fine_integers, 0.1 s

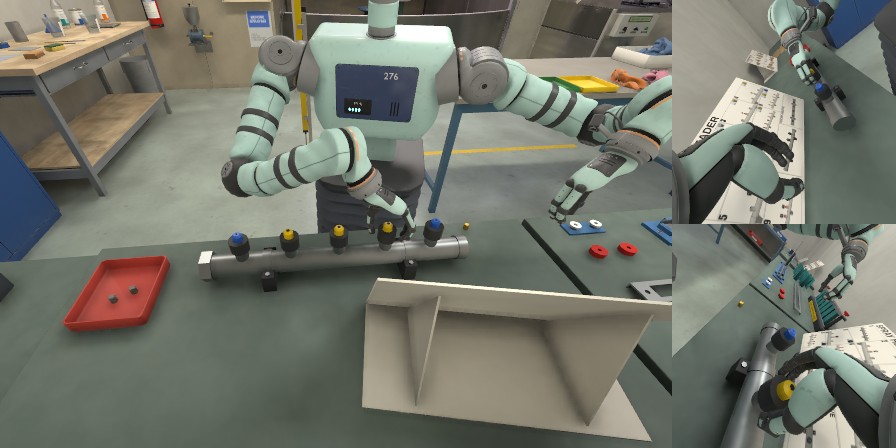R 385 67 106, 0 0 -100, 9 100 0, 49, tips 13 8 104, 20 70 105, 6 70 105. L 368 374 189, 0 0 -100, -64 77 0, 24, tips 12 -21 104, 20 -58 105, 6 -58 105. Base. Camera 860 45 528, -75 -13 -65, -18 98 0
38511,6683,10645,1438,31351,-14,4921,1254,841,10401,2026,7045,10498,565,6999,10518,36766,37403,18909,-10681,29524,-22,2410,1209,-2092,10410,2015,-5760,10533,572,-5764,10549,0,0,0

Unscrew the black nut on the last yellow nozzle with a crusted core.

38488,6670,10668,1433,31349,-19,4257,1254,1441,10401,2026,6445,10498,565,6399,10518,36746,37412,18917,-10681,29524,-20,2455,1182,-2093,10449,2003,-5844,10526,575,-5778,10554,3,-1,-2
